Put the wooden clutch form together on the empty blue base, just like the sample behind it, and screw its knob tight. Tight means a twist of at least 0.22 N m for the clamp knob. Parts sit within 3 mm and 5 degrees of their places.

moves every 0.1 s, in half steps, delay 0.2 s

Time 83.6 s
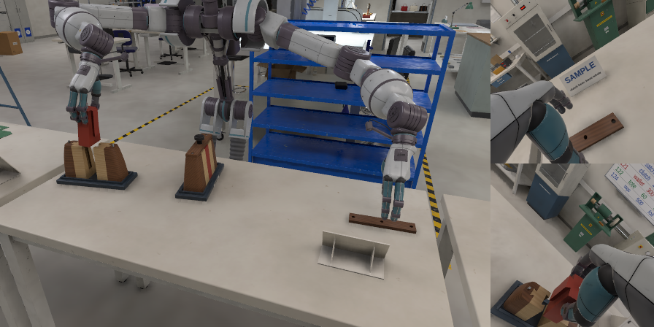C526 R370595530488599502483500402047t522525653i530592654m506592654e312524647 L604637464500600500528500596108t521506653i530378655m506378655e605564599

hold
hold
R500496500
hold
hold
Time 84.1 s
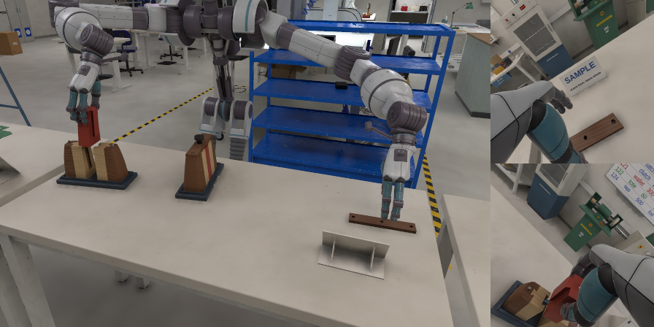C526 R370595530488599502483500402047t522525653i530592654m506592654e312524647 L604638464500600500528500596108t521506653i530378655m506378655e605564599

hold
R502500502
R502504502
R500508502502498502500
R498510500
R502508498
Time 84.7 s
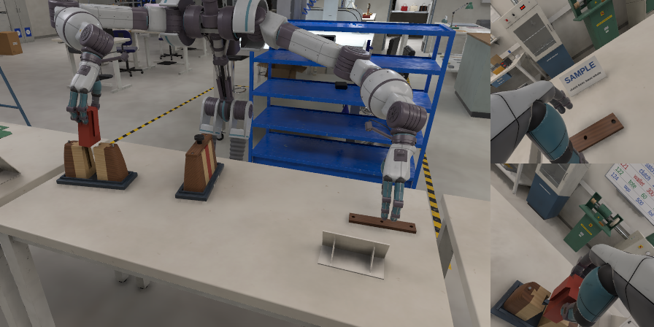C526 R370595530488599502483500402047t522525653i530592654m506592654e312525647 L604638464500600500528500596108t521506653i530378655m506378655e605564599

R506506498
R508502500 L500500500
R508500500
R506500500500502498500
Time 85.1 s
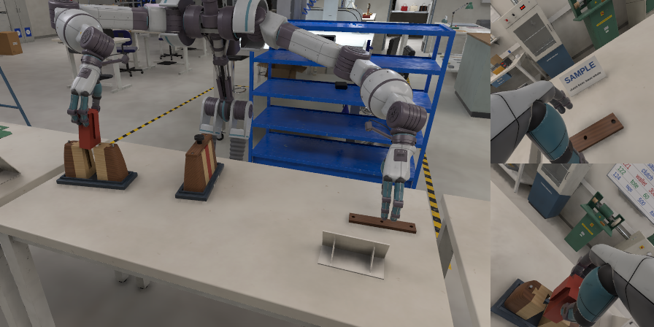C526 R370597529487599503483501401047t522525653i530592654m506592654e313525646 L604638464500600500528500596108t521506653i530378655m506378655e605564599

R502504500500502496500
R496506502500500496500
R494504502498500496500t503537489m500486497
R494500502498500494500
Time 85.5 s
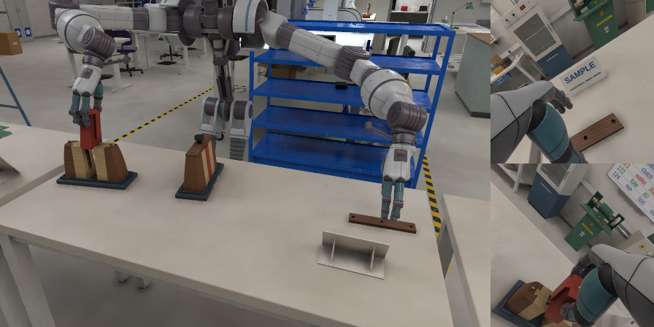C526 R371598529489599503483501402047t522525653i530592654m506592654e313526646 L604638464500600500528500596108t521506653i530378655m506378655e605564599

R494500502498500494500
R494502502500500494500
R494502502
R494502502500500496500e494498510
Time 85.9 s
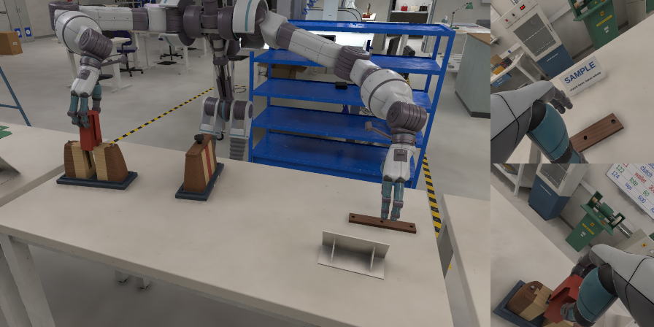C526 R370599530492600502483501402047t522524653i530592654m506592655e311528648 L604638464500600500528500596108t521506653i530378655m506378655e605564599

R494504502498500494500e494498512
R492504502498500494500
R492502502500500494500
R494504500500500494500
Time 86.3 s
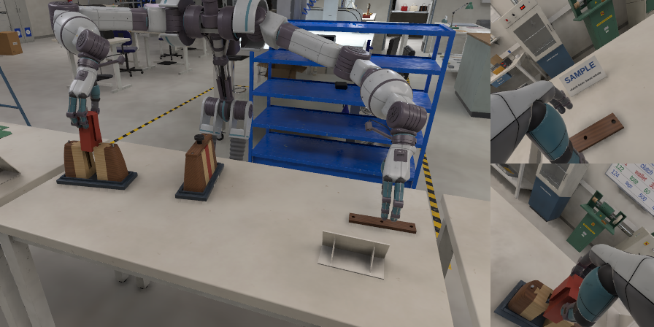C526 R369600530495600502483501402047t522524653i530592654m506592655e310528650 L604638464500600500528500596108t521506653i530378655m506378655e605564599

R494504500
R494506500498500496500
R498508500
R500510500
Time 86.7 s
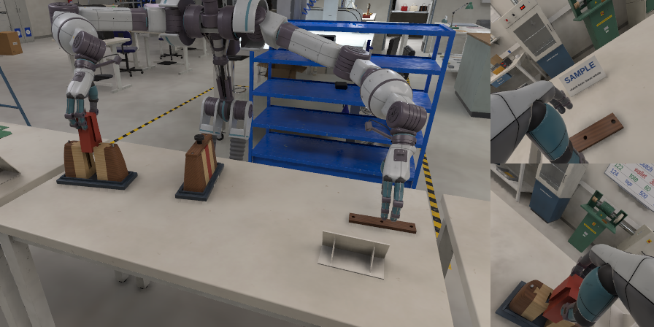C526 R368601530498600501483501402047t522525653i530592654m506592655e309529652 L604638464500600500528500596108t521506653i530378655m506378655e605564599

R500510500
R500510502
R500510502
R500510502
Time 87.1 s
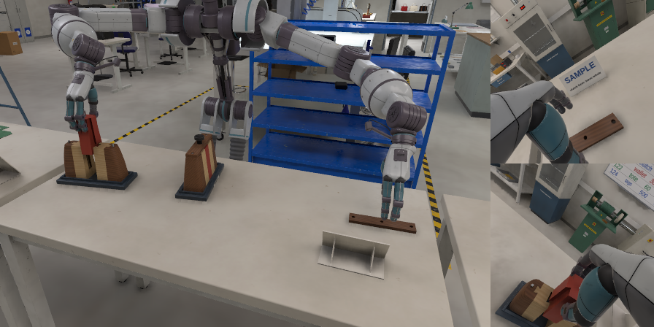C526 R368603530500600501483501401047t522525653i530592654m506592655e309530652 L604638464500600500528500596108t521506653i530378655m506378655e605564599

R500510500
R500510500
R502508500
R502510502
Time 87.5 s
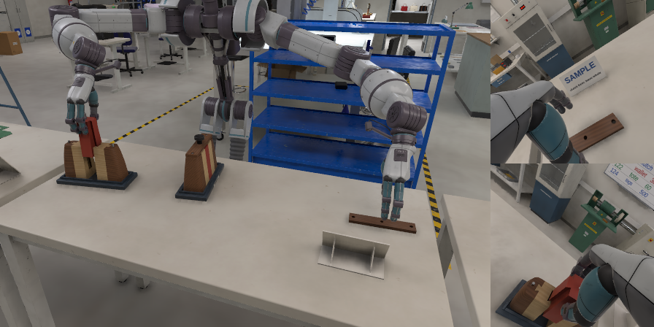C526 R368605530500600501483501401047t522525653i530592654m506592655e309532652 L604638464500600500528500596108t521506653i530378655m506378655e605564599

R500510502
R500508500
hold
hold
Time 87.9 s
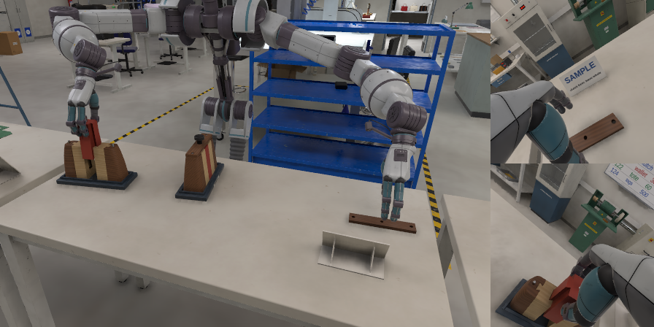C526 R368607530499600501483500401047t521525653i530592654m506592655e309533651 L604638464500600500528500596108t521506653i530378655m506378655e605564599

hold
R500510500
R500526500
R500544500e504516494
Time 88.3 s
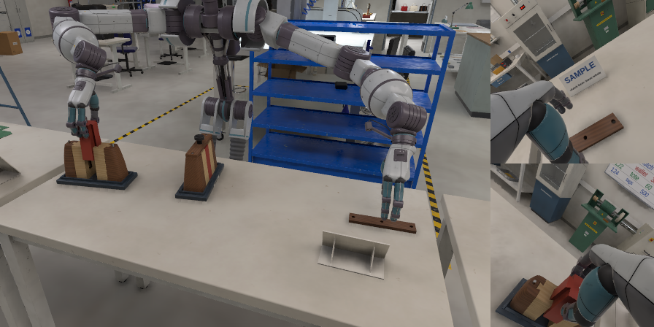C526 R368608530499600501483500401047t521524653i530591654m506592655e309533651 L604638464500600500528500596108t521506653i530378655m506378655e605564599

R500556498e504520492
R500560500e504524492
R500560502
R500544502500500500500
